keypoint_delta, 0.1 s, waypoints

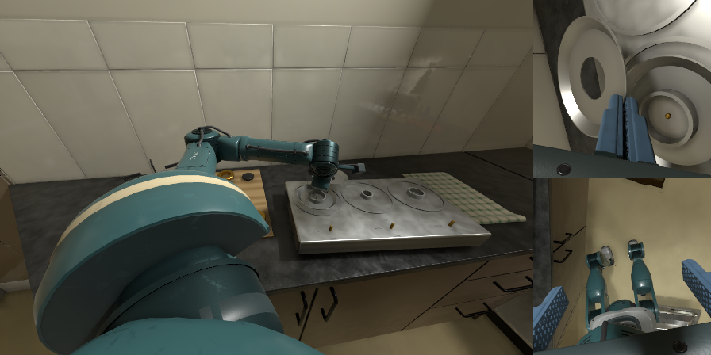R 377 16 4, 0 100 0, 50 0 -87, 110. L 200 353 494, 31 76 57, -35 65 -67, 2. Base. Head 60 34. Camera 495, 0 56 83, 100 0 0

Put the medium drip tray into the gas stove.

R500500500 L604499493530494489531500480 B500500500 E498500
